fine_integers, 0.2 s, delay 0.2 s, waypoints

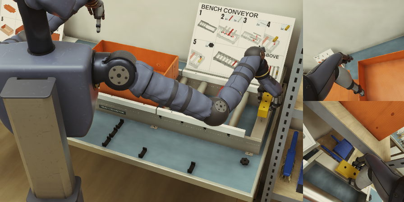R 293 -763 136, 5 14 -99, -33 -93 -15, 30, tips 15 23 124, 22 69 125, 4 69 125, -12 67 122, -27 65 109. L 587 -85 334, 0 0 -100, -100 0 0, 96, tips 15 12 123, 21 -106 124, 4 -106 125, -13 -107 122, -28 -104 102. Base. Camera -959 -361 1132, 78 3 -62, 3 -100 -2
29258,-76267,13632,-29494,5019,-442,3032,1466,2322,12385,2233,6853,12542,410,6855,12539,-1245,6740,12160,-2737,6466,10887,58702,-8542,33390,-22212,22214,10,9600,1503,1198,12309,2111,-10565,12424,399,-10619,12530,-1256,-10690,12154,-2815,-10436,10223,0,0,0

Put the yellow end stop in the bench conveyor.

29258,-76267,12832,-29617,5032,-403,1664,1660,6558,10582,2030,4297,11615,406,5714,12139,-1201,6073,11955,-2728,6236,10838,58657,-8513,33323,-22213,22215,4,9600,1504,1196,12309,2111,-10564,12424,399,-10617,12531,-1256,-10692,12153,-2814,-10435,10223,126,-3,1
